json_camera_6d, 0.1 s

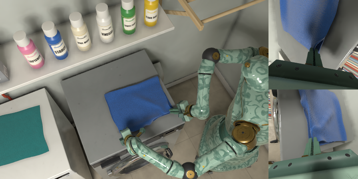R 222 125 1525, -65 6 76, -37 -89 -25, 4. L -62 247 1472, -31 -15 94, 36 90 26, 3. Camera 2305, -2 -45 -90
{"right": {"position": [0.222, 0.125, 1.525], "rotation": [-0.664, 0.444, -0.601, -0.374, -0.894, -0.247], "gripper": 0.004}, "left": {"position": [-0.062, 0.247, 1.472], "rotation": [0.879, -0.421, 0.226, 0.361, 0.895, 0.261], "gripper": 0.003}}

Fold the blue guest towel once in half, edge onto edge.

{"right": {"position": [0.224, 0.126, 1.528], "rotation": [-0.669, 0.448, -0.593, -0.378, -0.892, -0.247], "gripper": 0.000}, "left": {"position": [-0.062, 0.249, 1.473], "rotation": [0.877, -0.423, 0.227, 0.365, 0.895, 0.256], "gripper": 0.000}}
